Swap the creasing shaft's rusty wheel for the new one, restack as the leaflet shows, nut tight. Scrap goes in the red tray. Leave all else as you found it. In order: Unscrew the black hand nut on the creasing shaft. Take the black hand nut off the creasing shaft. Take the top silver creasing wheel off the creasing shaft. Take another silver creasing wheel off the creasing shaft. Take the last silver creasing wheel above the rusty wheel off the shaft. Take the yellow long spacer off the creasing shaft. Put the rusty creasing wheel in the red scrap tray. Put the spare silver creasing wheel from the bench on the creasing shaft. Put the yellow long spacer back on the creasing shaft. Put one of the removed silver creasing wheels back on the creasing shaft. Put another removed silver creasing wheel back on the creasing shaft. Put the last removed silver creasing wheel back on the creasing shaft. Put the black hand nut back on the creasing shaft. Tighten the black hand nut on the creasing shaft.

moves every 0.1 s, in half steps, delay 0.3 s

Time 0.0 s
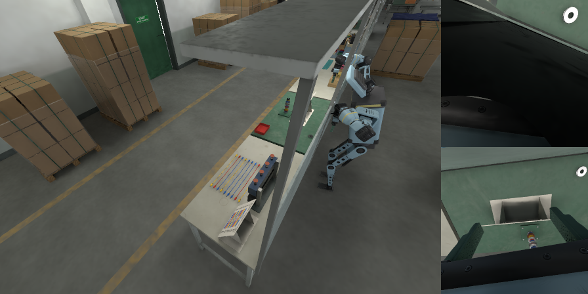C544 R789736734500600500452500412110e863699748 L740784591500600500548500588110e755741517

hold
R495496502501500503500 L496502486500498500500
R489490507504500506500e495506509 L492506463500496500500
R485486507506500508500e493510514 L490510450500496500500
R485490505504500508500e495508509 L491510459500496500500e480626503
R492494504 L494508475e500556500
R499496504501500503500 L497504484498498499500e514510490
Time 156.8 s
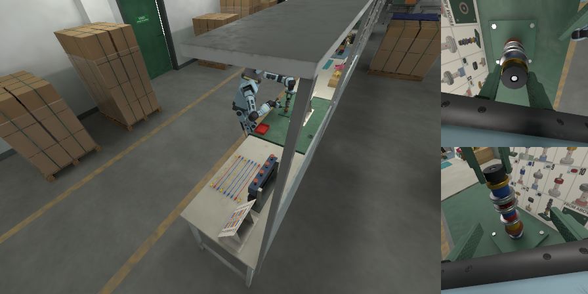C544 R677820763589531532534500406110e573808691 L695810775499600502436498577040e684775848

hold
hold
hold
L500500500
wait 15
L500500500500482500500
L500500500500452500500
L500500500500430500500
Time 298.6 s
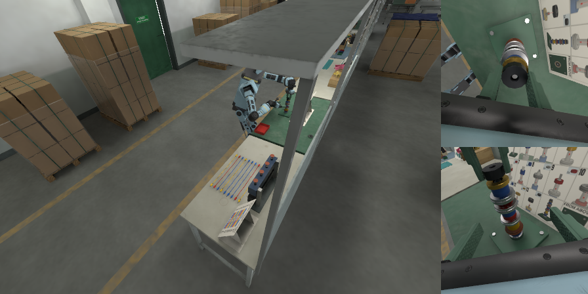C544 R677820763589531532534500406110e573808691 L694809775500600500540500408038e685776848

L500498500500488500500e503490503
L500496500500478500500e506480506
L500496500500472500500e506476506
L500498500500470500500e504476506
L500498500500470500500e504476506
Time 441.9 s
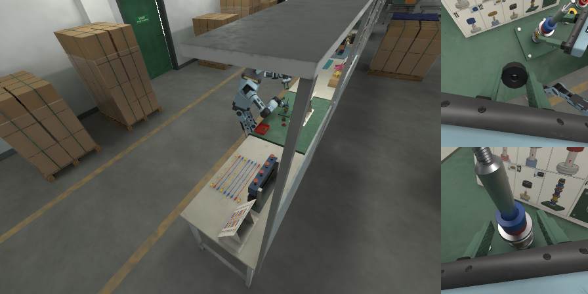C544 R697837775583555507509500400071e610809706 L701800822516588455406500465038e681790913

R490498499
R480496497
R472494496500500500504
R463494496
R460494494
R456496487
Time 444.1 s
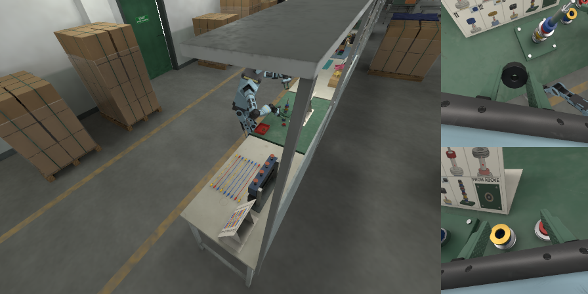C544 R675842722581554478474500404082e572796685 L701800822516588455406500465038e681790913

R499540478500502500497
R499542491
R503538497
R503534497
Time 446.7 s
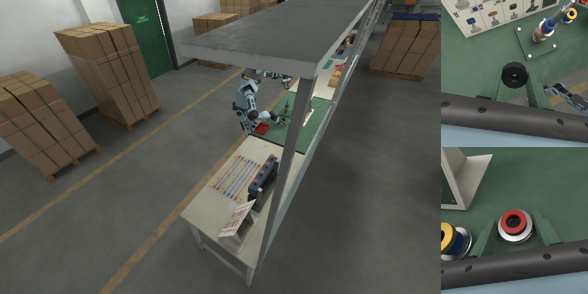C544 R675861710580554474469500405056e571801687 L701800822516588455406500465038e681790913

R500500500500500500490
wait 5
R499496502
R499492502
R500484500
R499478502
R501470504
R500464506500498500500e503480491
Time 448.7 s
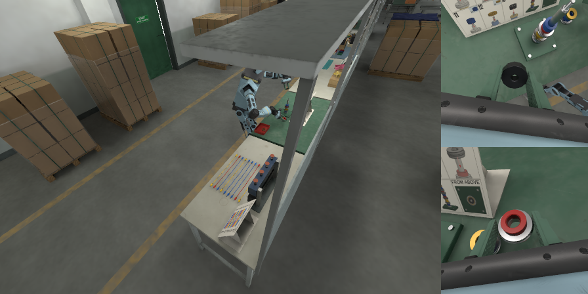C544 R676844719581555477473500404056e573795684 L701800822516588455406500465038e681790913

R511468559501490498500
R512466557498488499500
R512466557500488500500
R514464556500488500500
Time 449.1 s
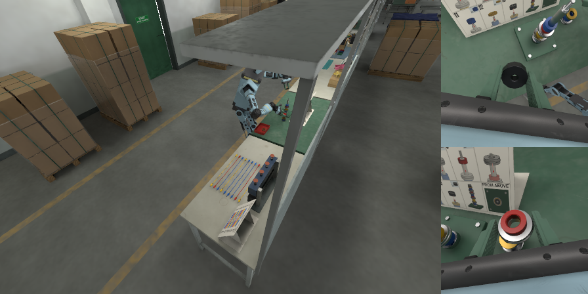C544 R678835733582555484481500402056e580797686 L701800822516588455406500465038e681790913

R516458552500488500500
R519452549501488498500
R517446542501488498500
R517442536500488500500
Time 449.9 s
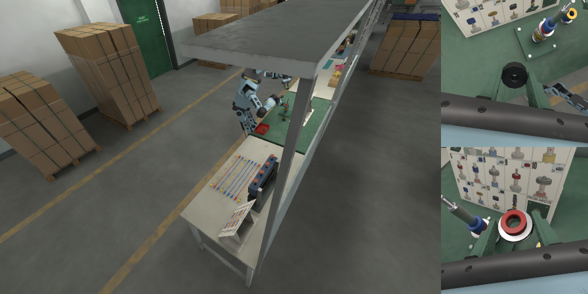C544 R685815753584555498498500400056e597794690 L701800822517588455406500465038e681790913

R527450539501492498500
R528458542501494498500
R527470543500494500500
R523482544
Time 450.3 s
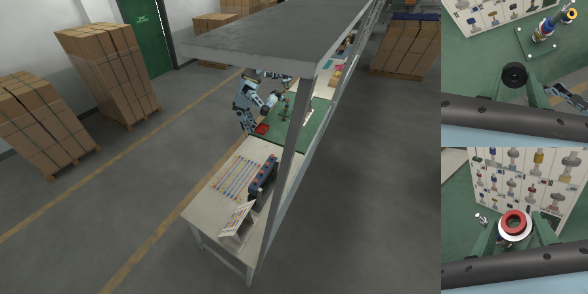C544 R690804760584555504505500400056e606790693 L701800822516588455406500465038e681790913

R517494542500498500500
R513500541501498498500
R510504533
R507508524
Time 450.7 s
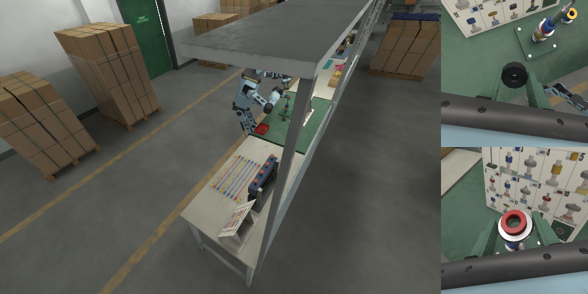C544 R695799770583555506508500400056e616789699 L701800822516588455406500465038e681790913

R502512513
R498512506
hold
R500502500
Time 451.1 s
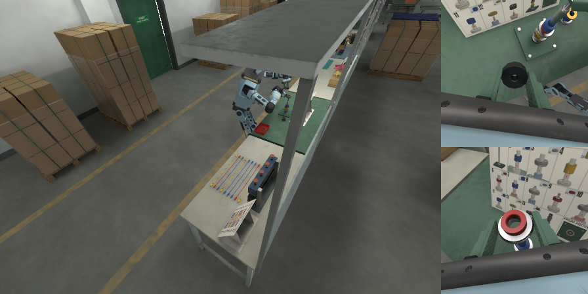C544 R696801775584554507508500400056e620791703 L701800822516588455406500465038e681790913

R500500500
hold
hold
R498502499
R498506499
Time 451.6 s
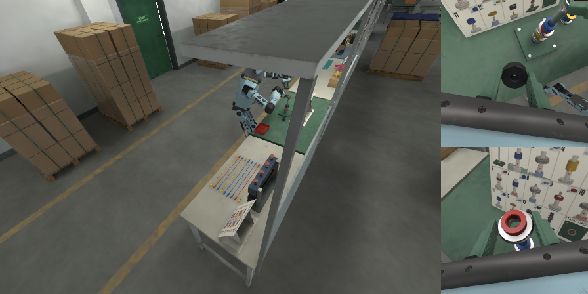C544 R696802775584554507508500400056e620791703 L701800822516588455406500465038e681790913

R498510499
R500510500
R500510500
R500510500
R499510502
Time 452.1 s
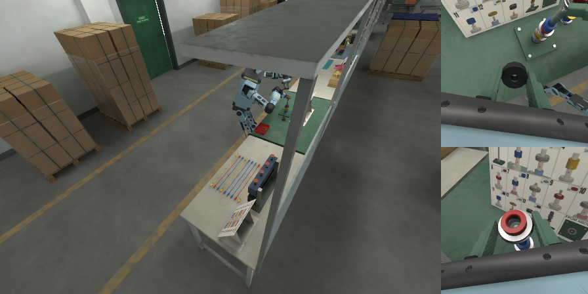C544 R696804775584554507508500400056e619792703 L701800822516588455406500465038e681790913

R499510502
R499508502
R500508500
R498510499
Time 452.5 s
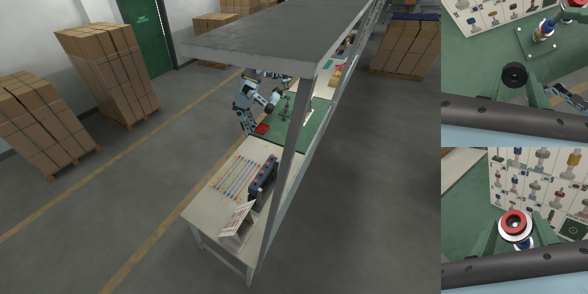C544 R696807775584554507508500400056e619794703 L701800822516588455406500465038e681790913

R498512499
R500510500
R500510500
R500510500
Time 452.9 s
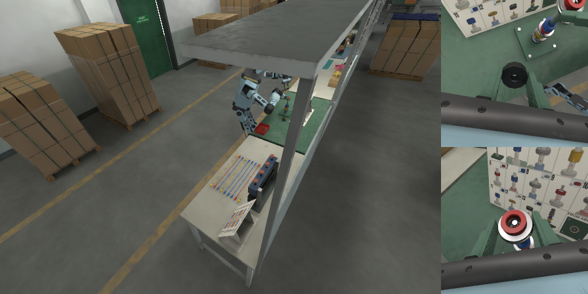C544 R696809775584554507508500400056e618795703 L701800822516588455406500465038e681790913

R497512501
R497516501
R498510499
R498510499
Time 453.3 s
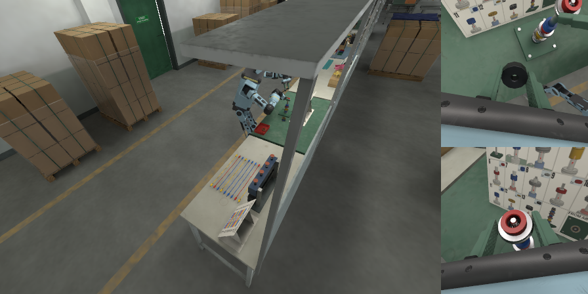C544 R697811775584554507508500400056e617796703 L701800822516588455406500465038e681790913

R498510499
R498510499
R498510499
R498510499
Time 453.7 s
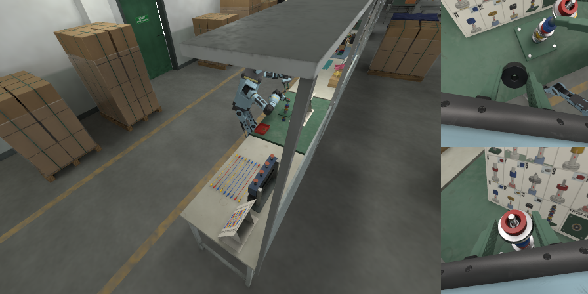C544 R697814775584554507508500400056e616797703 L701800822516588455406500465038e681790913

R498508499
R498508499
R498510499
R498512499
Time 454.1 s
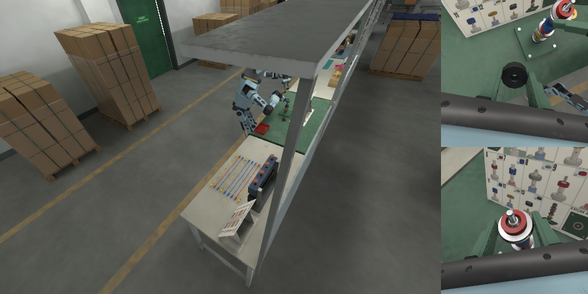C544 R697816775584554507508500400056e616798703 L701800822516588455406500465038e681790913

R497510501
hold
hold
hold
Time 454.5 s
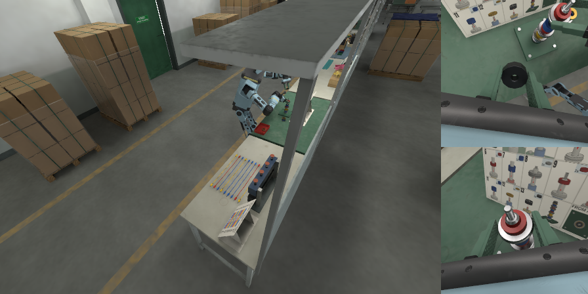C544 R697819775584554507508500400056e615800703 L701800822516588455406500465038e681790913

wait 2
R498500499
R500504500
R500512500
R498516499
R498516499
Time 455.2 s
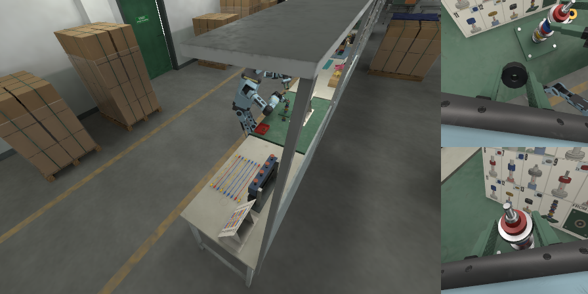C544 R697819775584554507508500400056e615800704 L701800822516588455406500465038e681790913

R498512499
R498506499
hold
hold
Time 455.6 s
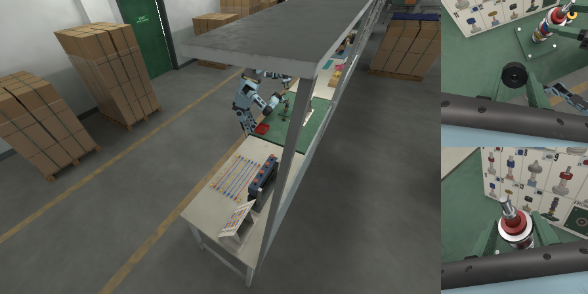C544 R697823775584554507508500400056e614801704 L701800822516588455406500465038e681790913

R498498499
hold
R498500499
R498502499
R500504500
R500506500
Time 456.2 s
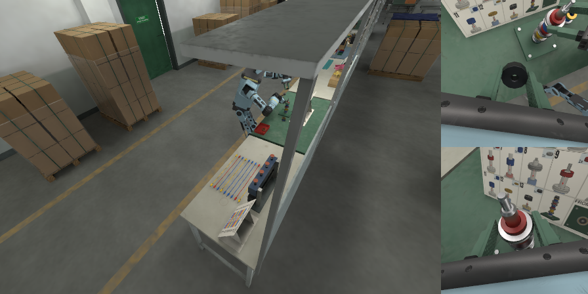C544 R697823775584554507508500400056e614802704 L701800822516588455406500465038e681790913

R500506500
R500504500
R500504500
R499504502
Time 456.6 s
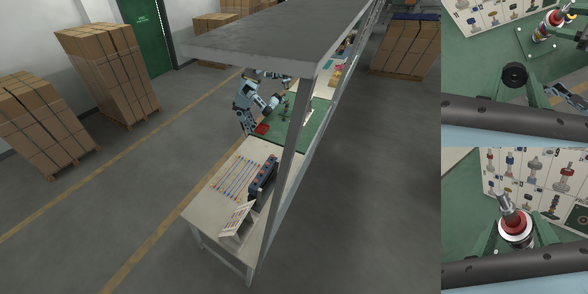C544 R697825775584554507508500400056e614802704 L701800822516588455406500465038e681790913

R497504501
R497506501
R500508500
R500500500
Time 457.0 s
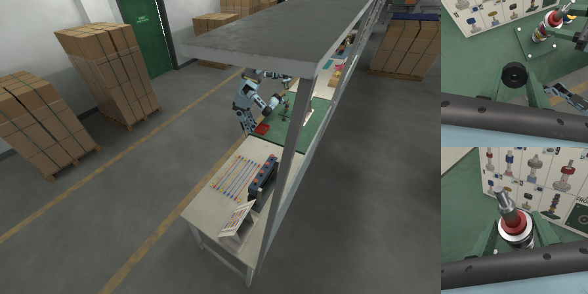C544 R697826775584554507508500400056e613803704 L701800822516588455406500465038e681790913

hold
hold
hold
hold
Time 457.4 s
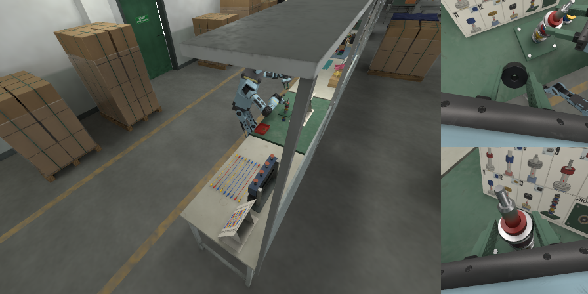C544 R697826775584554507508500400056e613803704 L701800822516588455406500465038e681790913

hold
R500500500500500500515
hold
hold
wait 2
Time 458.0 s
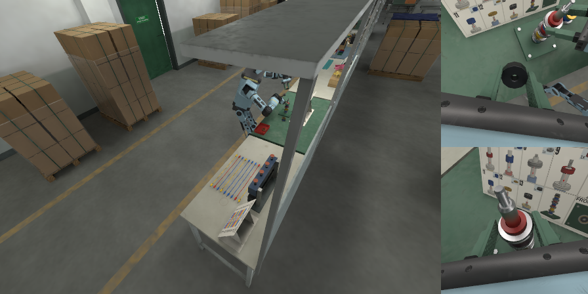C544 R697826775584554507508500400068e613803704 L701800822516588455406500465038e681790913

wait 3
R494498498500500500504
R488498498
R480496497
R473496499500500500504
R466494499
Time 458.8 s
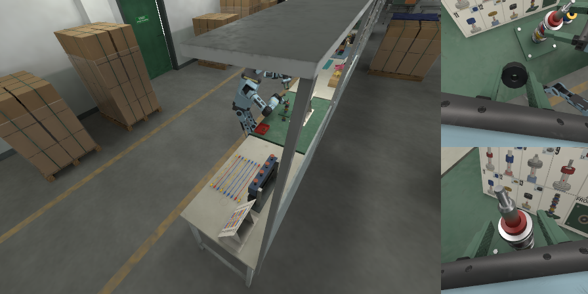C544 R696825775584554507508500400075e613803704 L701800822516588455406500465038e681790913

R461496497
R457500489
R457506478500502500500
R463516460499504502500
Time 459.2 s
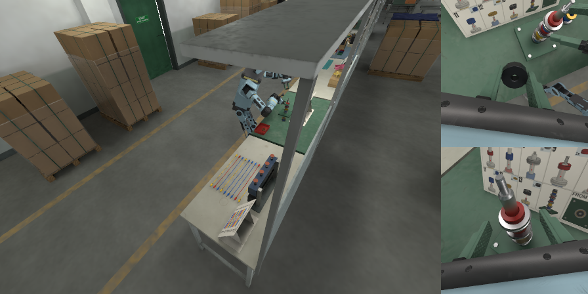C544 R690824774584554507508500400079e609803701 L701800822516588455406500465038e681790913

R474524442499506502500
R483534428500510500500
R489540422500514500500
R494544420500514500500
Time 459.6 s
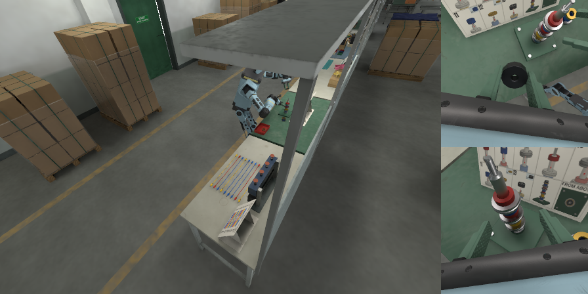C544 R681826768583555505507500400079e600802695 L701800822516588455406500465038e681790913

R498544421500514500503
R498546427500514500500
R500548434500512500497
R498548444498508499500
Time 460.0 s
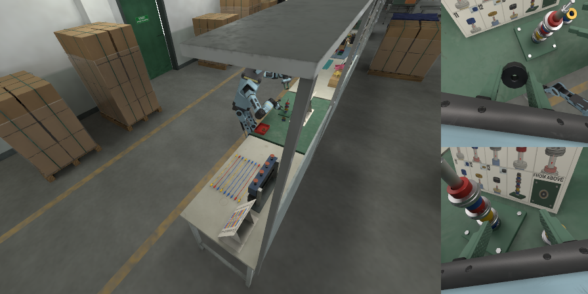C544 R679835751584555498497500400079e587801690 L701800822516588455406500465038e681790913

R496546456498506499495
R497544473
R498542487
R501540496
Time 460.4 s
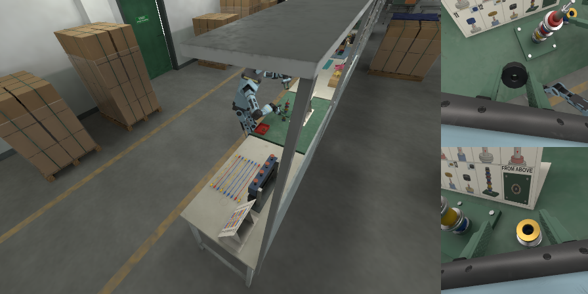C544 R679845738583555491489500401076e581801688 L701800822516588455406500465038e681790913

R504538499500500500497
R504536501500500500507
R504530501
R502522501
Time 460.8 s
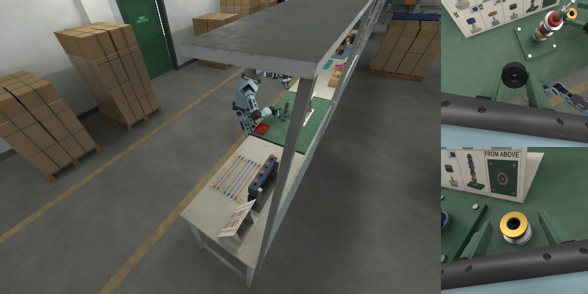C544 R679854735583554490489499401073e580804690 L701800822516588455406500465038e681790913

R502514501
R502506501
R500502500500500500503
hold
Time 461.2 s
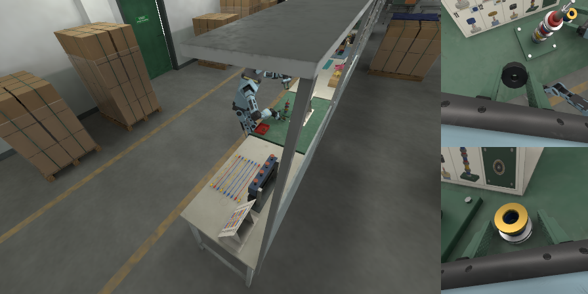C544 R680860736583554490489499401073e580807691 L701800822516588455406500465038e681790913

R500500500500500500496
hold
hold
hold
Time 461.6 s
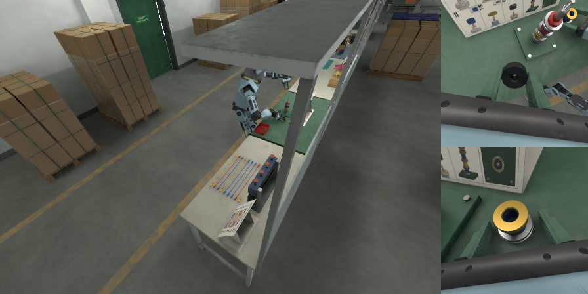C544 R680861736583554490489499401076e580807691 L701800822516588455406500465038e681790913

hold
R501500498500500500495
hold
hold
hold
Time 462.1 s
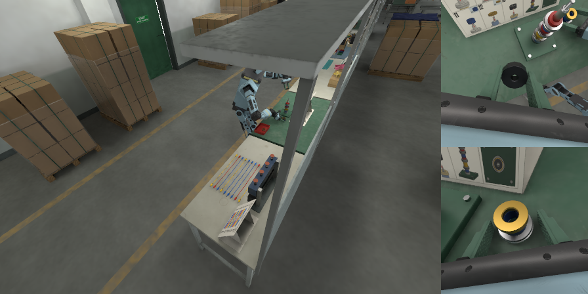C544 R680861736583554490489499401067e580807691 L701800822516588455406500465038e681790913

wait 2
R502500501500500500460
R502500501500500500460
R500500500500500500460
R500500500500500500490
R500500500500500500490
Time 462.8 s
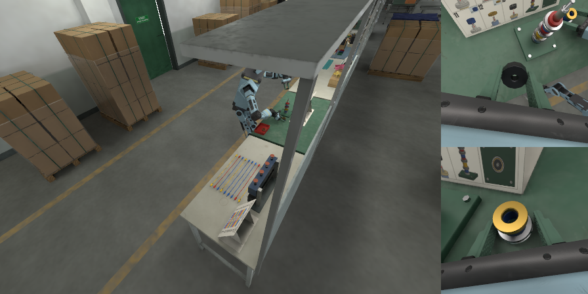C544 R680861736583554490489499401056e580807691 L701800822516588455406500465038e681790913

R500500500500500500490
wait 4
R500496500
R499490502
R499482502
R499476502
R501470503
R501462503
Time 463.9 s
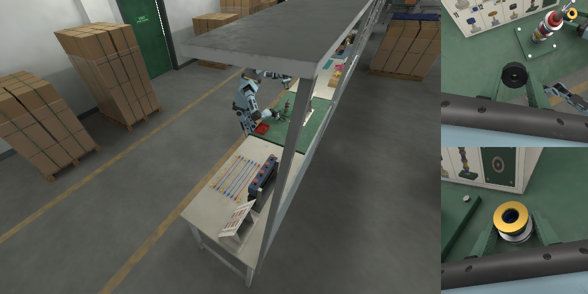C544 R680860736583555490489499401056e581806691 L701800822516588455406500465038e681790913

R501454504501498498500
R499450508
R500446513500498500500
R500442517500496500500
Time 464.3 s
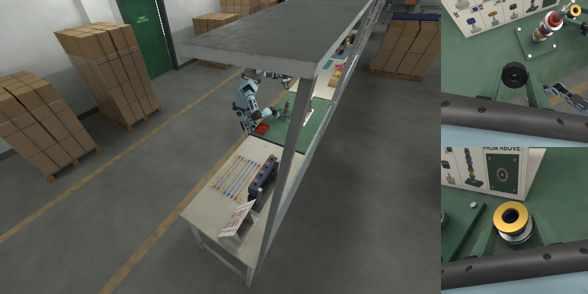C544 R680853736583555490489500401056e581803689 L701800822516588455406500465038e681790913

R501440522500494500500
R503440527500494500500e521478495
R505440529500494500500e527478497
R506442532500494500500
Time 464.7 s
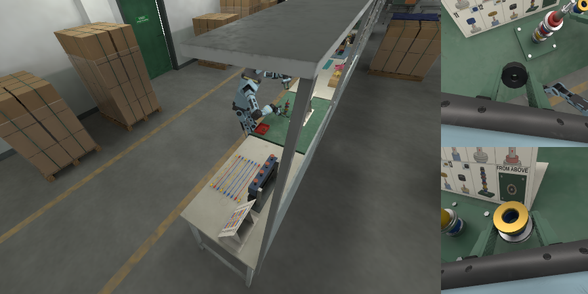C544 R680841739583555493491500400056e582799687 L701800822516588455406500465038e681790913

R510440533501494498500
R512438532501494498500
R513440528500492500500
R516438527500492500500
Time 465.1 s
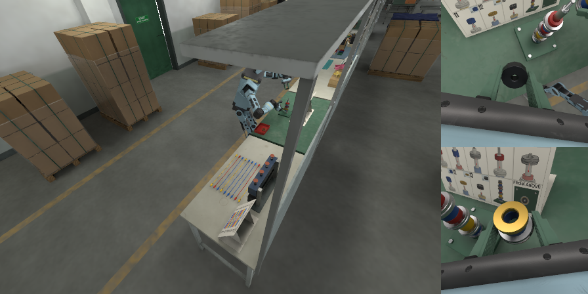C544 R681829746584555496496500400056e588795687 L701800822516588455406500465038e681790913

R517438525500494500500
R517440529501494498500
R518442534501494498500
R520446539500494500500
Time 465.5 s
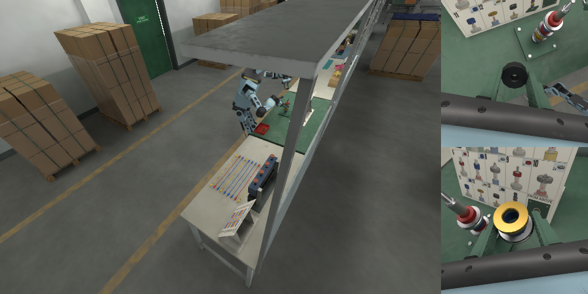C544 R685816752584555501501500400056e596791688 L701800822516588455406500465038e681790913

R524452540500494500500
R529460544
R528474546501496498500
R524486547
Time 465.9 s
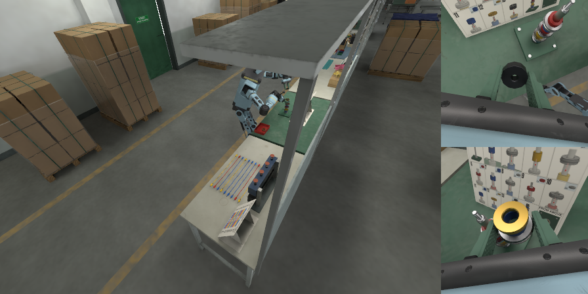C544 R688806758584555504505500400056e603788690 L701800822516588455406500465038e681790913

R517494542500498500500
R512498538
R508504531
R507508524
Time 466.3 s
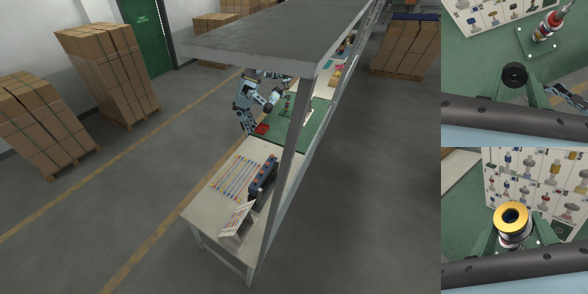C544 R694800769584554507508500400056e616787698 L701800822516588455406500465038e681790913

R504510514
R500510506
R499506502
hold
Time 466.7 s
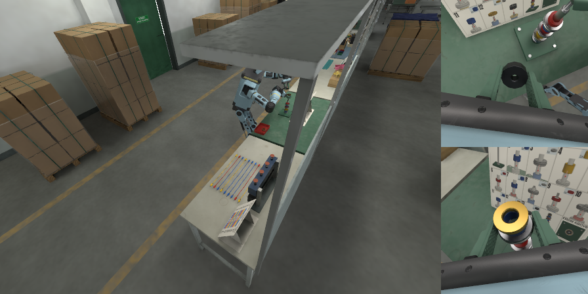C544 R696801775584555507508500400056e620788702 L701800822516588455406500465038e681790913

hold
hold
R500502500
R500506500
R500510500
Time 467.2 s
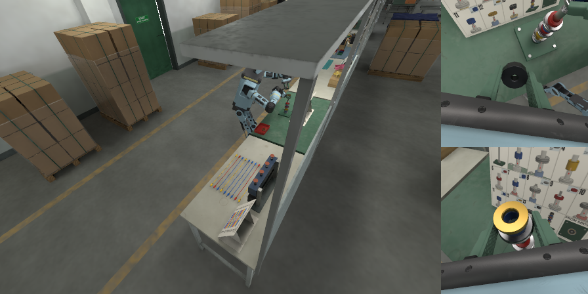C544 R696802775583555507508500400056e620789702 L701800822516588455406500465038e681790913

R500510500
R498510499
R498510499
R498510499
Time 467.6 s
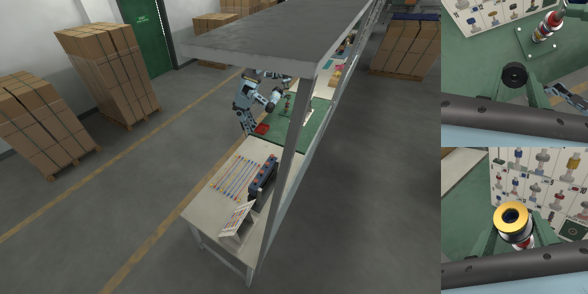C544 R697804775584555507508500400056e620790702 L701800822516588455406500465038e681790913

R500510500
R500510500
R500510500
R498510499
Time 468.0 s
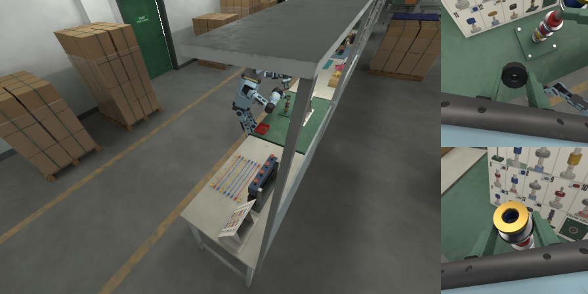C544 R697807775584555507508500400056e619791702 L701800822516588455406500465038e681790913

R498510499
R499510502
R500508500
R500508500
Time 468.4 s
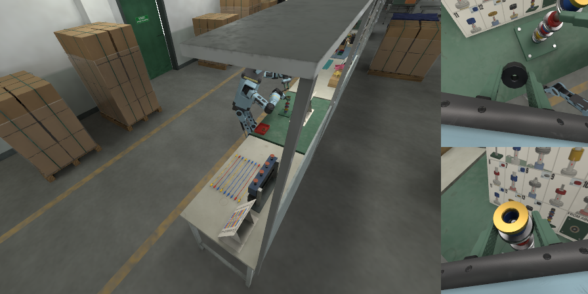C544 R697810775584555507508500400056e618792702 L701800822516588455406500465038e681790913

R500512500
R500510500
R499508502
R498510499
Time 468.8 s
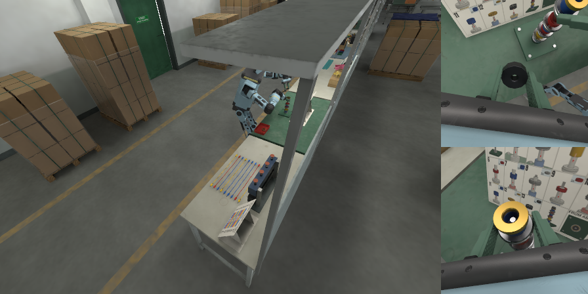C544 R697812775584555507508500400056e618794703 L701800822516588455406500465038e681790913

R498510499
R498510499
R500508500
R499508502
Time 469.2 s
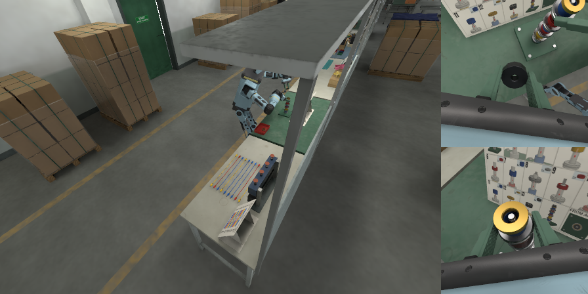C544 R697814775584555507508500400056e617795703 L701800822516588455406500465038e681790913

R497508501
hold
R497502501500498500500
hold
